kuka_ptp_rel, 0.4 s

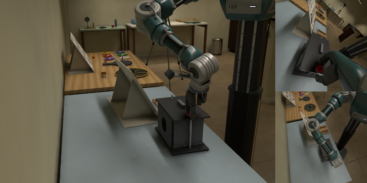R joints 69 15 -107 84 93 -96 -143, 386 -30 166, 1 1 -100, -81 -59 -1, 36, tips 15 21 125, 24 72 125, 6 72 125, -10 41 66, -22 39 59. Torso joints 902. Base. Camera 1208 411 575, -72 -61 -33, -64 77 -2

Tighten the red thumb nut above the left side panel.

PTP_REL {A1 1.86, A2 -2.33, A3 -4.34, A4 4.65, A5 -7.90, A6 -2.06, A7 -12.09}
GRIP(36.1)
